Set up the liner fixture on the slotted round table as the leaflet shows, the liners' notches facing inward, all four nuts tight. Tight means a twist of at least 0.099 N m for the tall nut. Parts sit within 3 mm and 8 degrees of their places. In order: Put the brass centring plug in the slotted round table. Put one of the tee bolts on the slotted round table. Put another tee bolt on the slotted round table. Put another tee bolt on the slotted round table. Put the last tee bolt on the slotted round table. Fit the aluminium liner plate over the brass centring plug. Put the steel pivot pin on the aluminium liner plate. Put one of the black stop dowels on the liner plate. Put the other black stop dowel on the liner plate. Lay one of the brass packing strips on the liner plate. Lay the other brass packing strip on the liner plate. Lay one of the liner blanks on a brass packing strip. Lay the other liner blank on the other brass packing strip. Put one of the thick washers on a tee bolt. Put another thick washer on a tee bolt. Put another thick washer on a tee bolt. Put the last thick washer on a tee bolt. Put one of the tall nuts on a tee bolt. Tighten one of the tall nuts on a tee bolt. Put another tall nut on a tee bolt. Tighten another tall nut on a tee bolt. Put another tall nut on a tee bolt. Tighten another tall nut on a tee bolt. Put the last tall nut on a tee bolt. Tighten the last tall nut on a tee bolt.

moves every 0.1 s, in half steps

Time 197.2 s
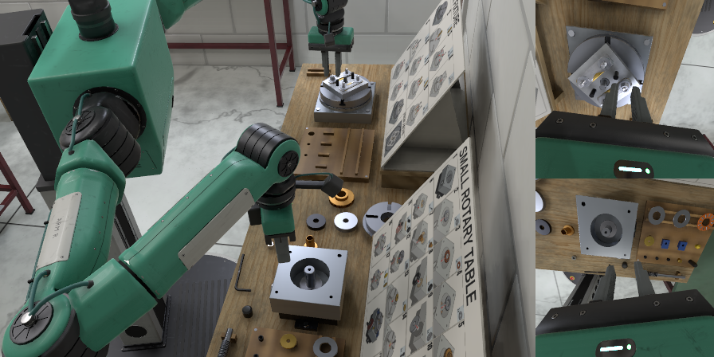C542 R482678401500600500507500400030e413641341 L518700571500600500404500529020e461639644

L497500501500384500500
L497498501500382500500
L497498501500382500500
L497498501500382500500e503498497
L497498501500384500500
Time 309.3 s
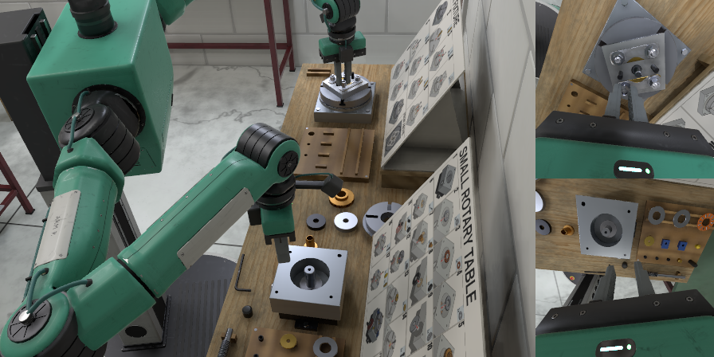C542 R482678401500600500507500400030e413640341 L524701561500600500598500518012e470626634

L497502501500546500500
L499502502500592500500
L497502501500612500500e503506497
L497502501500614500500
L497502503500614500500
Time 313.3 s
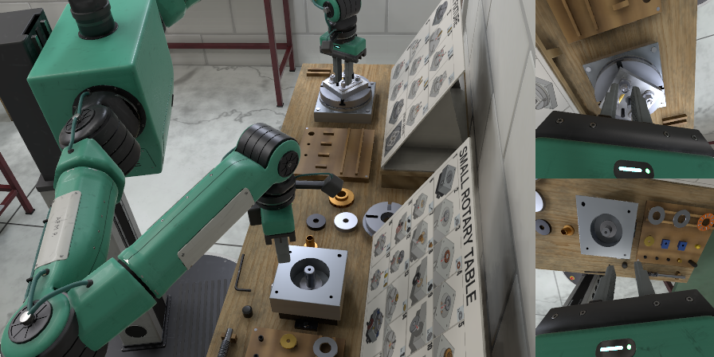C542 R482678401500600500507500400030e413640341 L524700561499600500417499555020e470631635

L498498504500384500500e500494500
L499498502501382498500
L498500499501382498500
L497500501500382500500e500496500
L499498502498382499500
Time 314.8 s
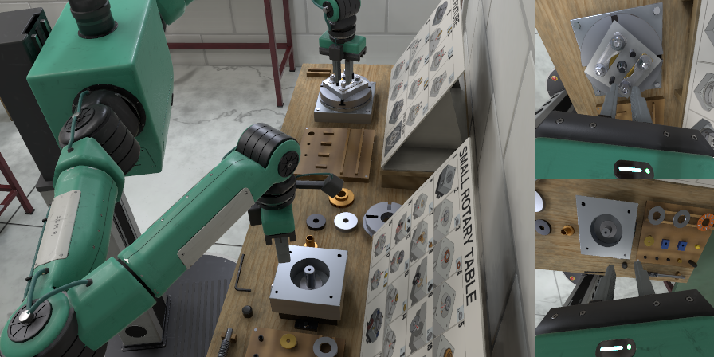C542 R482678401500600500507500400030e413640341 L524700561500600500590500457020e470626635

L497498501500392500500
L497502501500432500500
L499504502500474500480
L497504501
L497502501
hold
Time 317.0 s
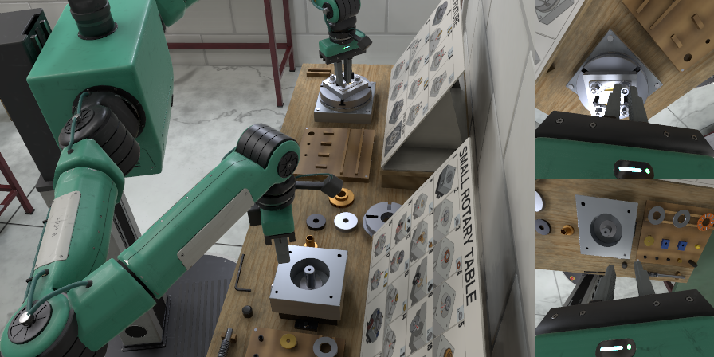C542 R482678400500600500507500400030e413641341 L524701561500600500403500475012e470630635

L498504504500620500500e503508499
L499504502500620500500
L499504502500620500500e503502497
L499504502500622500500
L499504502500620500500
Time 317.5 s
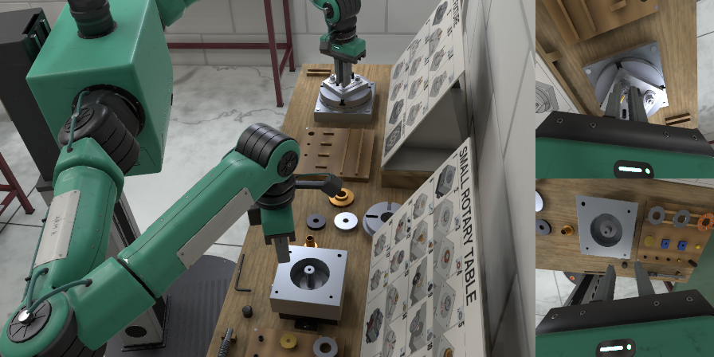C542 R482678401500600500507500400030e413640341 L524701561500600500434500575012e470631635

L499504502500620500500
L501504503500620500500e503504497
L500504504500620500500
L498504504501620498500
L498506504501612498500e500504500
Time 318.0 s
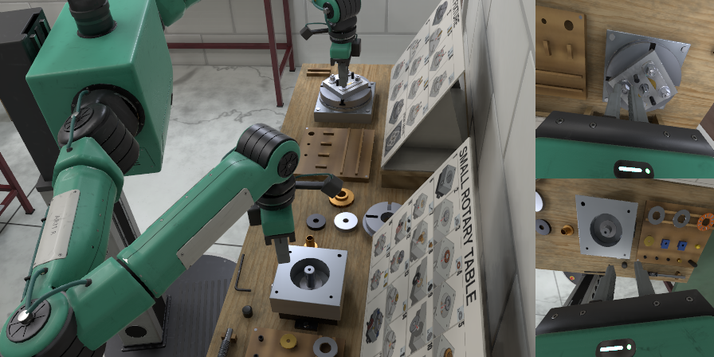C542 R482678400500600500507500400030e413640341 L524701561500600500535500594012e470633635

L498506504500572500500
L499504502500528500500
hold
hold
L499500502500502500514
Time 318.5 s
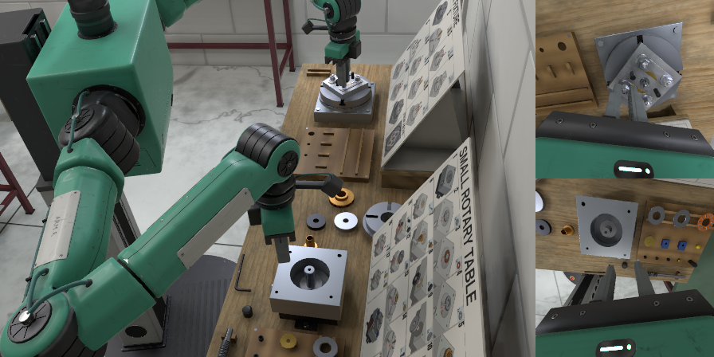C542 R482678401500600500507500400030e413640341 L524701561500600500554500584012e470632635

L499494502500494500508
L497494501501454498500
L497496501501410498500
L497498501500386500500e504496495
L498498499500382500500
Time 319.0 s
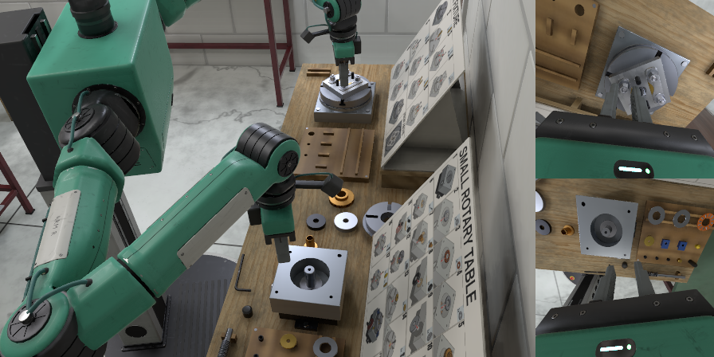C542 R482678401500600500507500400030e413640341 L525700561500600500490500599020e470632635

L498498499500384500500
L497500501500384500500e501494498
L498498504498382499500
L497498501501382498500
L497500503500380500500e501494498
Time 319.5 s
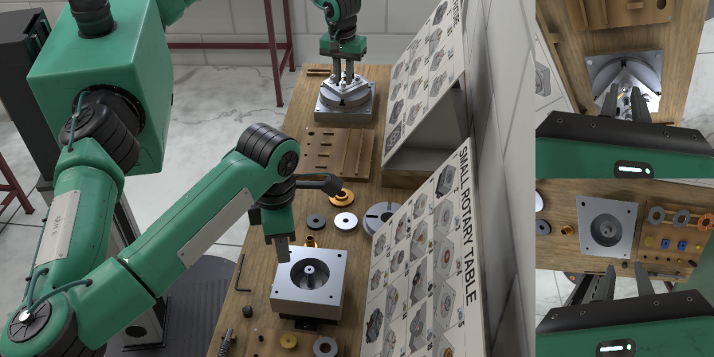C542 R482678401500600500507500400030e413640341 L524700561500600500407500538020e470631635

L497500501500382500500
L499498502500382500500
L497496501500382500500
L497496501501382498500e501492498
L497498501501384498500
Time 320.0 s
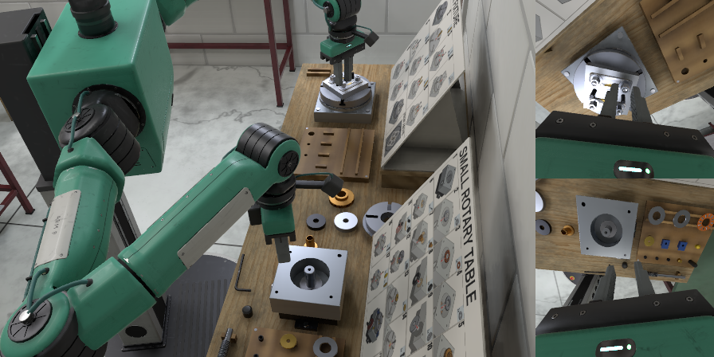C542 R482678401500600500507500400030e413640341 L524700561500600500424500435020e470629635

L497498501500382500500
L497500501500382500500e501494498
L499500502500382500500
L497500501500384500500
L497498501500384500500e501492498
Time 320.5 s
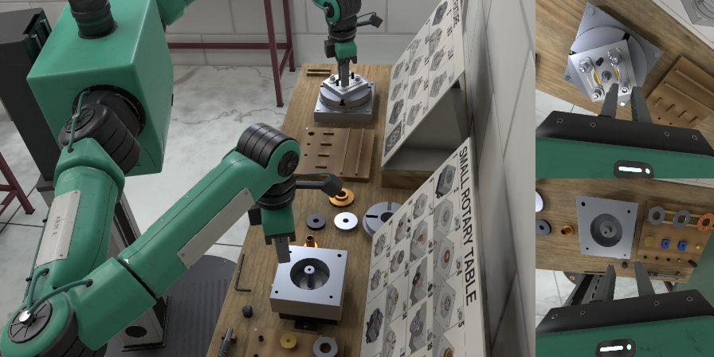C542 R482678401500600500507500400030e413640341 L524700561500600500512500401020e470628635

L500498500501382498500
L500498500501382498500
L497500501500382500500e501494498
L498500504500382500500
L498500504500390500500
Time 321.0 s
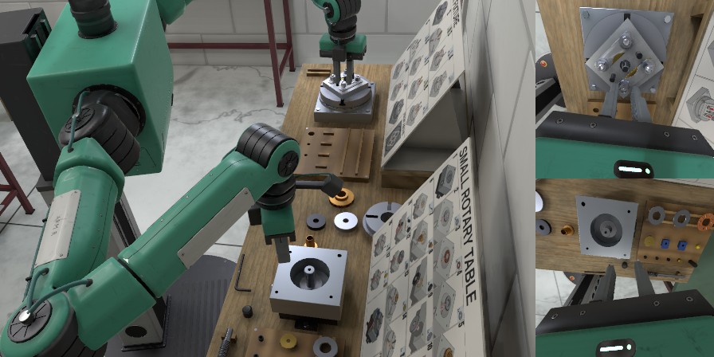C542 R482678401500600500507500400030e413640341 L525701561500600500597500475020e470626634

L497504501500432500500
L497508501500476500480
L499508502
hold
hold
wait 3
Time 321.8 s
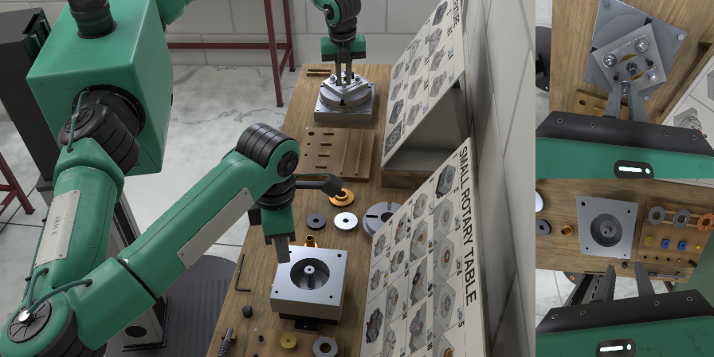C542 R482678401500600500507500400030e413640341 L525702561500600500600500495012e471626634

L499502502500508500500
L499502502500548500500e500496500
L497502503500594500500
L497502503500614500500
L497500503500620500500
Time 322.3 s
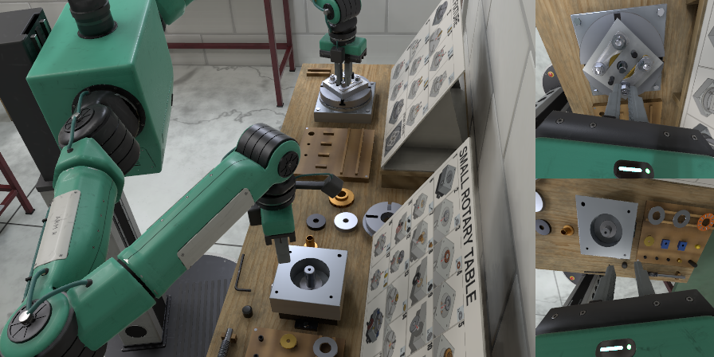C542 R482678400500600500507500400030e413640341 L525702561500600500588500452012e471626634

L497500503500620500500e499504502
L497502503500620500500
L497502501500618500500
L497502501500618500500e502508501
L497502501500618500500
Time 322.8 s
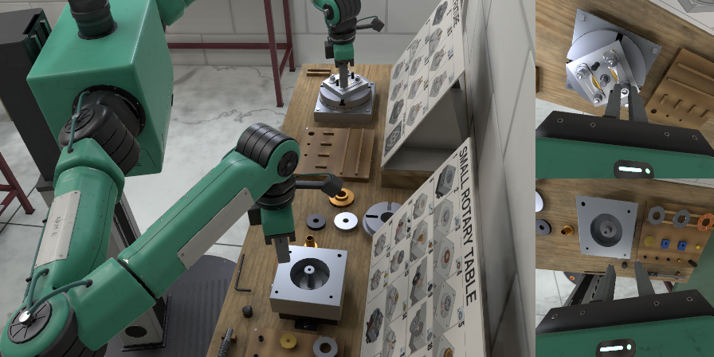C542 R482678401500600500507500400030e413640341 L524702561500600500487500401012e470628634

L497502501500618500500
L497502501500618500500e499504502
L497502501500620500500
L497502501500620500500
L497502503499618502500
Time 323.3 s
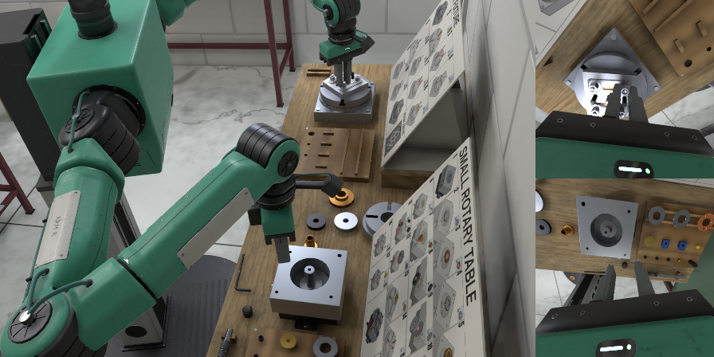C542 R482678401500600500507500400030e413640341 L524702561500600501406500466012e470630635

L497502503499618502500e499502502
L497502501500618500500
L497502501500618500500
L499502502500618500500
L499502502498620499500e499504502
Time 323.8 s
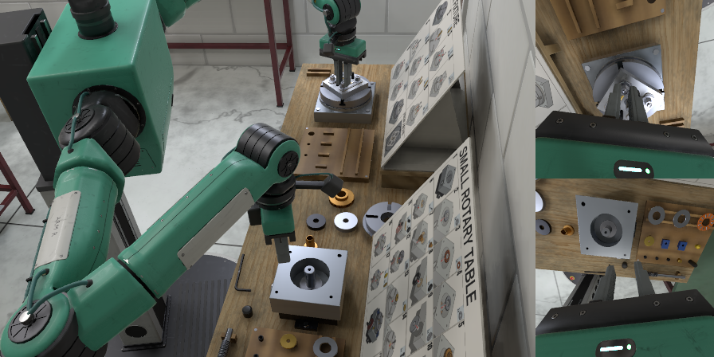C542 R482678401500600500507500400030e413640341 L524702561500600501420499559012e470631635

L499502502498618499500
L499502502500618500500
L499502502500618500500
L499502502500618500500e504500495
L497502501500610500500
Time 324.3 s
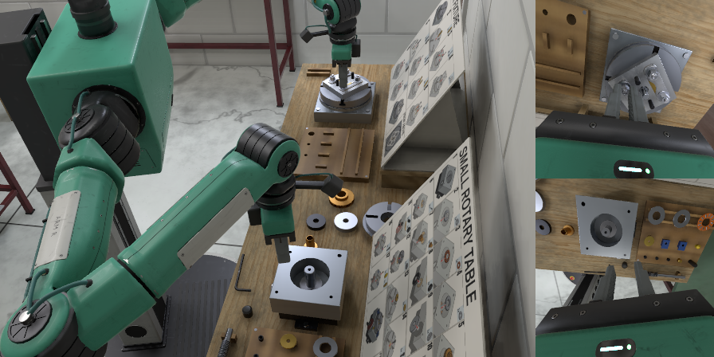C542 R482678401500600500507500400030e413640341 L524702561500600500527500596012e470632635

L497502501500570500500
hold
L497502501500504500500
hold
L497500501500500500514
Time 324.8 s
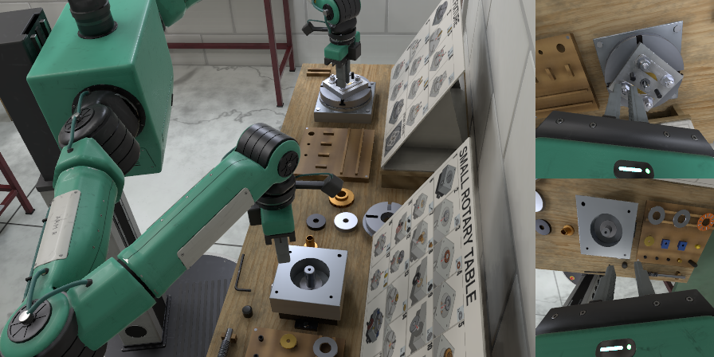C542 R482678401500600500507500400030e413640341 L524702561500600500555500583012e470632635

L499494502500500500508
L499488502500490500500
L499488502500450500500
L497494501500408500500
L497498501500386500500e500494500
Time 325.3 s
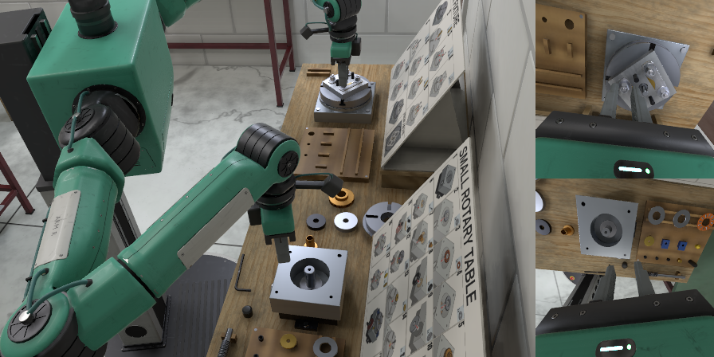C542 R482678401500600500507500400030e413640341 L524700561499600500513500599020e470632635

L497498501501382498500
L499498502501382498500
L497500501500382500500e500496500
L497498501498382499500
L497498501500382500500
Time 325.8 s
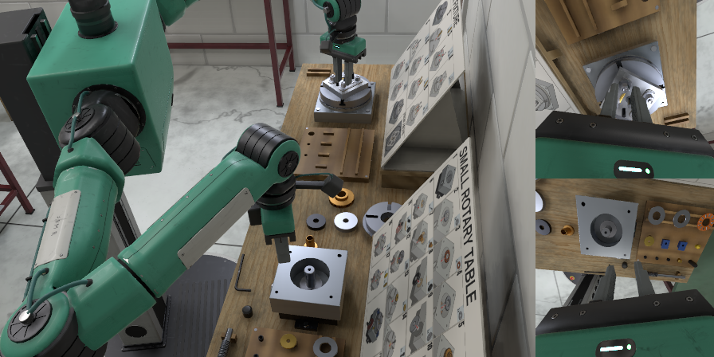C542 R482678401500600500507500400030e413640341 L524700561500600500418500557020e470630635

L497498501500382500500e501492498
L498500499500382500500
L498498499501382498500
L497498501500382500500
L497498503498384499500e497492501
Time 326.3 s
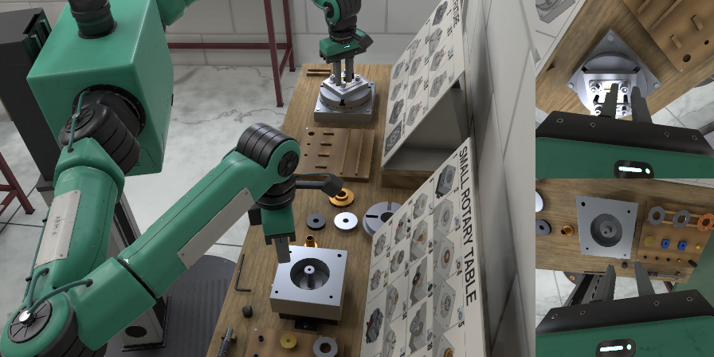C542 R482678401500600500507500400030e413640341 L524700561499600500407500463020e470629635

L497500503500384500500
L497498503500384500500
L499498502501382498500
L499498502501382498500e502490496
L500498500500382500500
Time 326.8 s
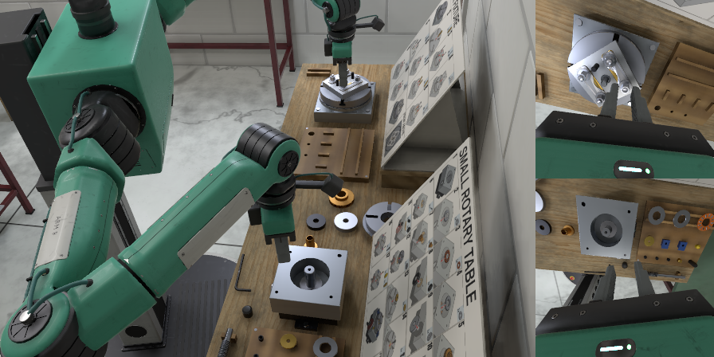C542 R482678401500600500507500400030e413640341 L524700561500600500489500401020e470627635

L500498500500382500500
L499500502500382500500e505494493
L497500503500382500500
L497498501500382500500
L497498501500382500500e502492494
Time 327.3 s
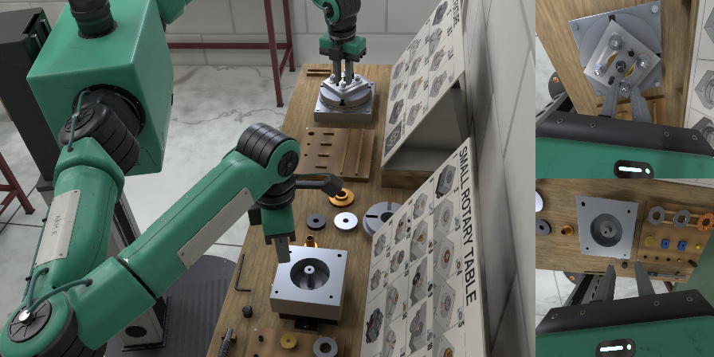C542 R482678401500600500507500400030e413640341 L524700561500600500583500445020e470625634

L499498502500390500500
L499504502500432500500
L497510501500474500480
L496508500
hold
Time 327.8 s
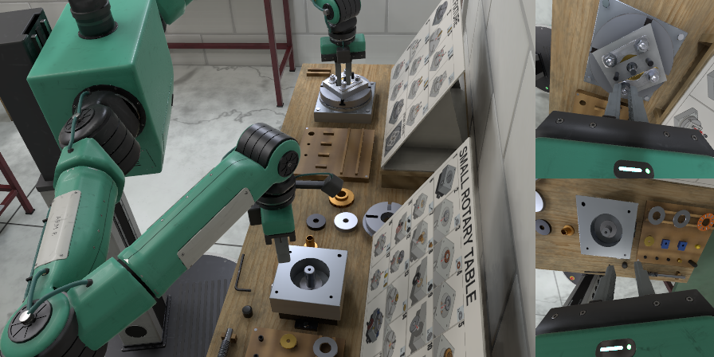C542 R482678401500600500507500400030e413640341 L525702561500600500600500495012e470625634

hold
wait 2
L497502501500550500500
L497502501500598500500e503506499
L497502503500616500500
L497502503500618500500
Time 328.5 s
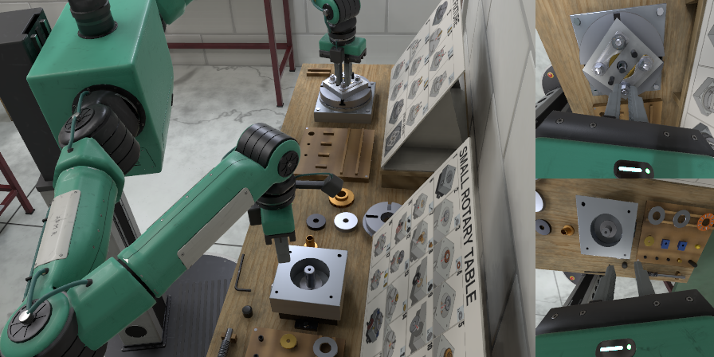C542 R482678401500600500507500400030e413640341 L525702561501600500582500442012e470625634

L497502503500618500500e503510499
L497500503500620500500
L497500503500620500500
L497502503502618501500e503504497
L497502503502618501500
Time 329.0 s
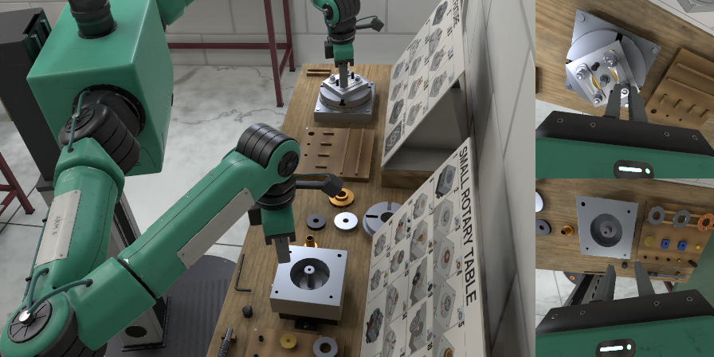C542 R482678401500600500507500400030e413640341 L524702561500600500487500401012e470627635

L498502504500618500500
L498502504500618500500
L498502504500618500500e503504497
L498502504500618500500
L498502504500618500500
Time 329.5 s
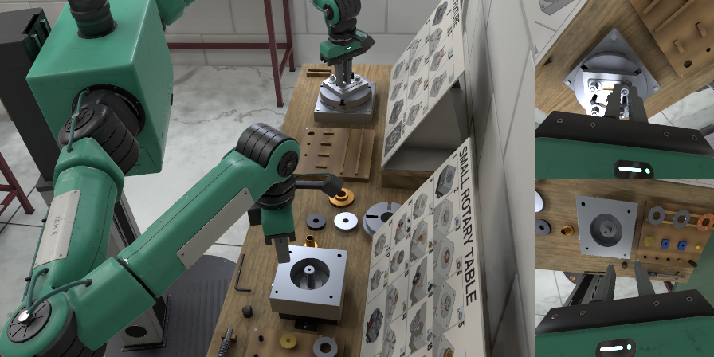C542 R482678401500600500507500400030e413640341 L524702561500600500410500456012e470629635

L498502504500618500500
L500502504500618500500e503506497
L500502504500618500500
L499502502500618500500e503504497
L499504502498618499500
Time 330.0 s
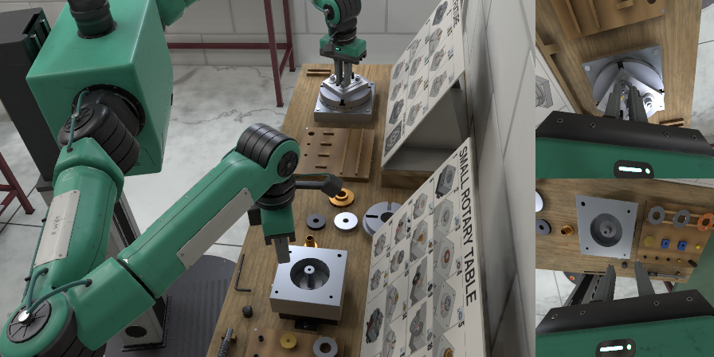C542 R482678400500600500507500400030e413640341 L524702561499600500426499568012e471630635

L499504502498618499500
L499504502501618498500e500502500
L499504502501618498500
L499502502500618500500
L501502503500610500500
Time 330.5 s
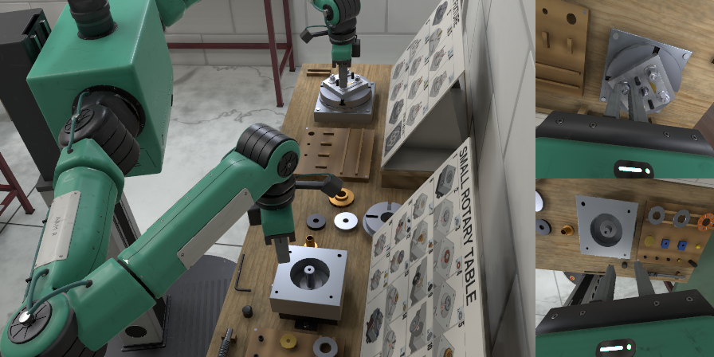C542 R482678401500600500507500400030e413640341 L524702561500600500526500597012e470632635

L501502503500570500500e503502497
hold
L499502502
hold
L499500502499500497515
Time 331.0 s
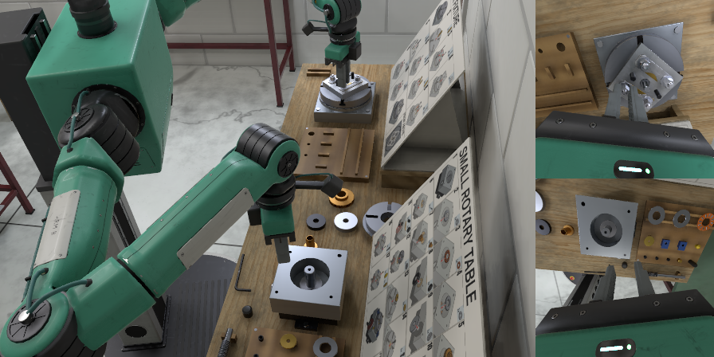C542 R482678401500600500507500400030e413640341 L524702561499600500554500584012e471632635

L500494500498500499508
L498486499500492500500
L498486499500452500500
L497492501501408498500e501494498
L497498503500386500500e502492496
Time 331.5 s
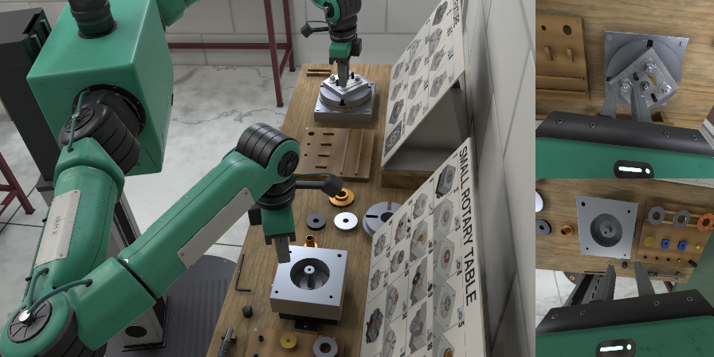C542 R482678401500600500507500400030e413640341 L525700561500600500522500598020e470631635

L497500501500382500500
L499500502500382500500
L499498502500382500500e500494500
L498498504500382500500
L497498501500382500500
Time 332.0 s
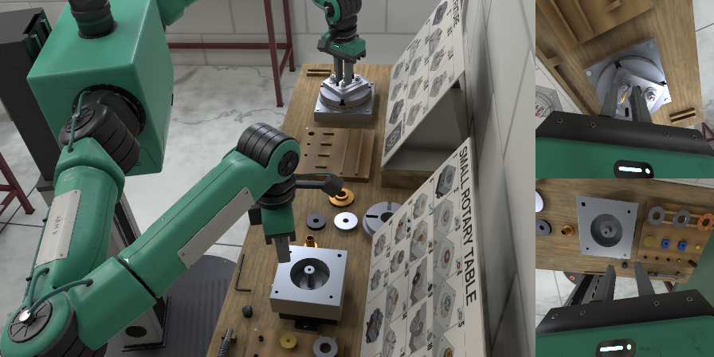C542 R482678401500600500507500400030e413640341 L525700561499600500431500573020e470629635

L497498501500382500500e501494498
L497498501501382498500
L497498501501382498500
L497500501500382500500e500496500
L497500501498384499500
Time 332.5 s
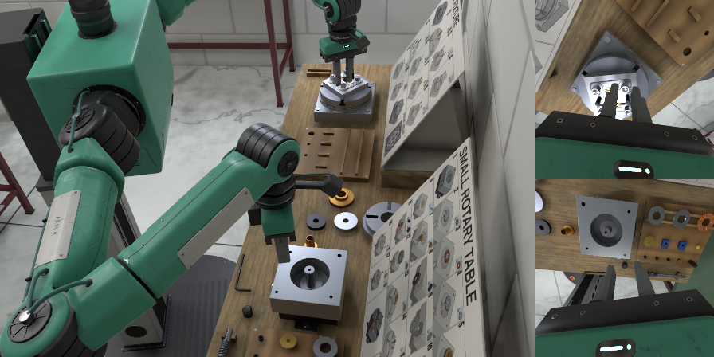C542 R482678401500600500507500400030e413640341 L525700561500600500407500462020e470628635

L497498501500382500500
L497498503500382500500e502490496
L497498501500382500500
L497498501500382500500
L499500502500382500500
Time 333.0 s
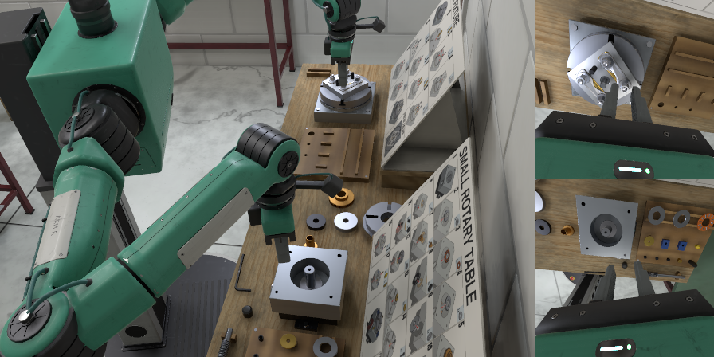C542 R482678401500600500507500400030e413640341 L524700561500600500490500400020e470626634

L499500502501382498500e502490494
L497498501500382500500
L497498501500384500500
L499498502500384500500e502490496
L499498502500384500500
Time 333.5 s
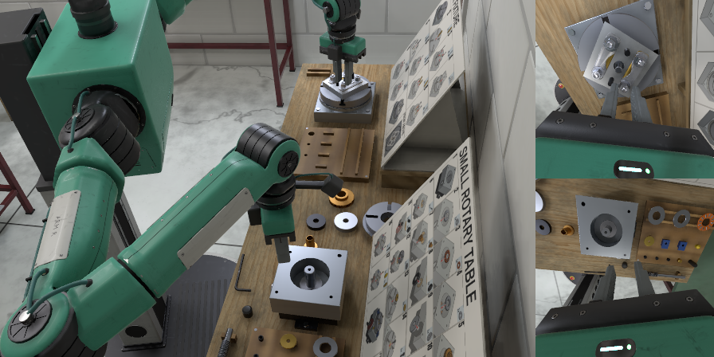C542 R482678401500600500507500400030e413640341 L524700561500600500584500445020e470624634

L498498504500390500500
L497506503500430500500
L498512504500474500480
L499510502
hold
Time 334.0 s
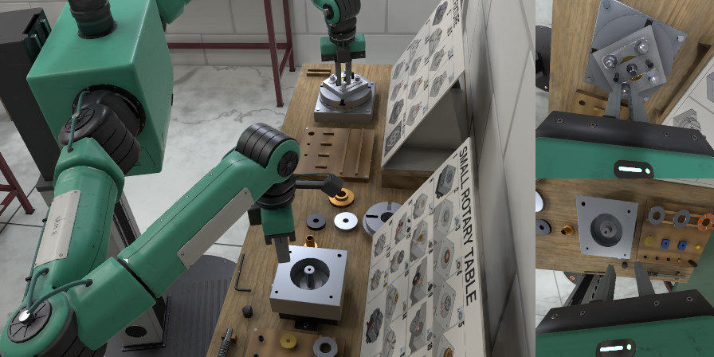C542 R482678401500600500507500400030e413640341 L525702561500600500600500496012e470624634

hold
hold
hold
L498504499500550500500e503502497
L498504499500598500500
L498504499500618500500
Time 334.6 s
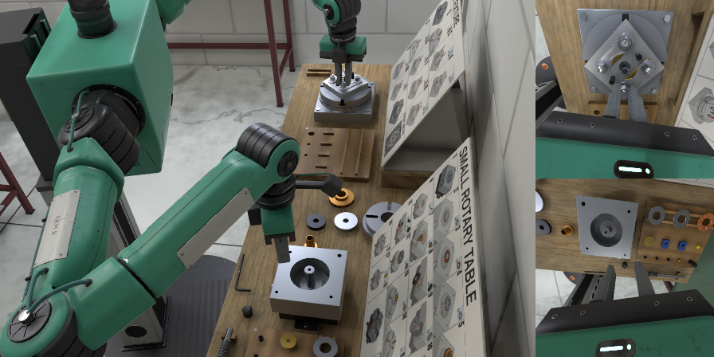C542 R482678401500600500507500400030e413640341 L525702561500600500588500453012e471624633

L498504499500620500500e502510501
L497504501500620500500
L496502500500620500500
L497502501500620500500e503508499
L497502501500620500500
